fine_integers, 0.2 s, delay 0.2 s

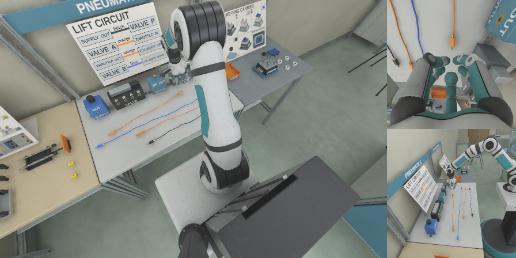R 633 -152 110, 2 -14 -99, 71 -69 11, 26, tips 0 -18 146, 18 -6 147, 14 19 147, 12 -17 93, -21 -7 147. Base. Camera -2 151 773, 41 -26 -87, -53 -85 0
63285,-15248,10999,27683,11632,-515,2555,0,-1831,14636,1752,-572,14683,1358,1868,14707,1197,-1716,9320,-2126,-680,14687,0,0,0

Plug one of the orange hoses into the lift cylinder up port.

63368,-13408,5056,27913,11245,-505,2551,0,-1841,14641,1770,-568,14671,1364,1903,14714,1198,-1723,9293,-2142,-692,14693,-16,-14,-6
